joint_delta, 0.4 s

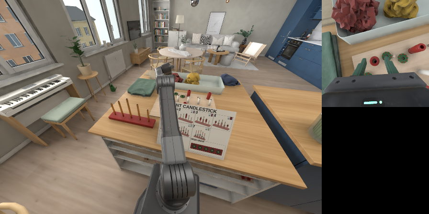R joints -20 71 21 -18 61 -143, 902 176 147, 51 -11 -85, -20 -98 0, 53. Torso joints 455. Base. Head 15 40. Camera -84 23 666, 74 19 -65, 25 -97 0

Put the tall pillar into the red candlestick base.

R499507494503493494500 B500500500 E499500
